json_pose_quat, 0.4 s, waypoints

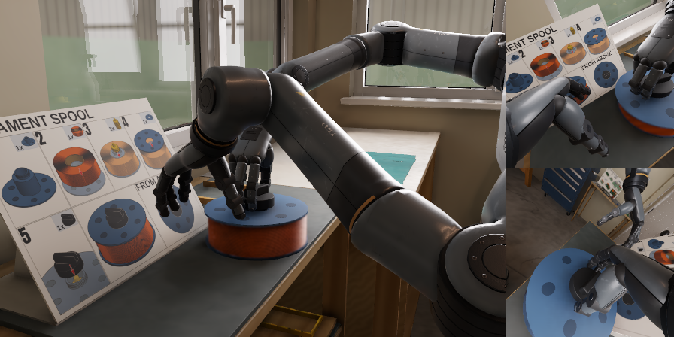R 546 64 98, 0 0 -100, 0 100 0, 71, tips 17 3 124, 27 90 125, 6 91 125, -13 40 66. L 556 241 132, -5 -30 -95, -99 17 0, 96, tips 17 13 122, 29 -106 123, 6 -107 125, -18 -107 121. Camera 212 872 361, 38 -90 -23, -92 -39 -1
{"right": {"position": [0.546, 0.064, 0.098], "rotation": [0.001, -0.001, -1.000, 0.000], "gripper": 0.071, "thumb": [0.017, 0.003, 0.124], "index": [0.027, 0.090, 0.125], "middle": [0.006, 0.091, 0.125], "ring": [-0.013, 0.040, 0.066]}, "left": {"position": [0.556, 0.241, 0.132], "rotation": [0.119, 0.636, -0.756, 0.100], "gripper": 0.096, "thumb": [0.017, 0.013, 0.122], "index": [0.029, -0.106, 0.123], "middle": [0.006, -0.107, 0.125], "ring": [-0.018, -0.107, 0.121]}}

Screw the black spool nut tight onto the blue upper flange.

{"right": {"gripper": 0.063, "thumb": [0.016, 0.003, 0.124], "index": [0.027, 0.082, 0.125], "middle": [0.006, 0.083, 0.125], "ring": [-0.013, 0.040, 0.067]}, "left": {"thumb": [0.017, 0.012, 0.122], "middle": [0.006, -0.106, 0.124], "ring": [-0.018, -0.106, 0.121]}}
